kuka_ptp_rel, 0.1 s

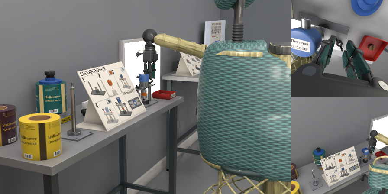R joints 142 90 55 106 95 106 29, 560 -650 161, 1 1 -100, -21 -98 -1, 29. Torso joints 575. Camera 16 1580 519, 24 -95 -21, -97 -25 0

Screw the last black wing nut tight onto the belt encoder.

PTP_REL {A1 0.16, A2 -0.01, A3 -0.03, A4 -0.08, A5 0.50, A6 0.03, A7 -11.09}
